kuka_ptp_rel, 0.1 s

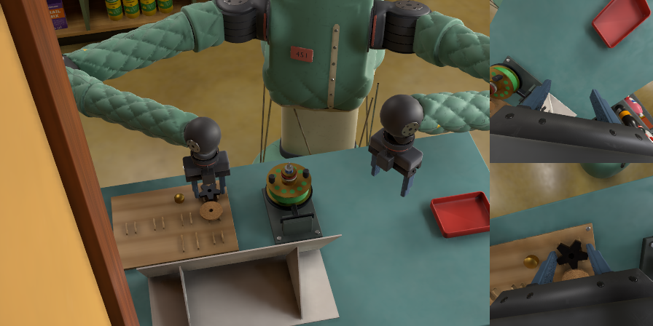R joints 91 57 -82 124 -85 97 -132, 629 -231 22, 0 0 -100, -33 95 0, 56. L joints 107 49 -83 110 108 -104 25, 689 212 203, 0 0 -100, 62 79 0, 75. Torso joints 453. Camera 1808 104 1514, -65 -13 -75, -16 99 -4

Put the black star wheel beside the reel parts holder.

R: PTP_REL {A1 0.14, A2 -0.09, A3 -0.03, A4 0.11, A5 -0.24, A6 0.17, A7 0.13}
R: GRIP(69.9)
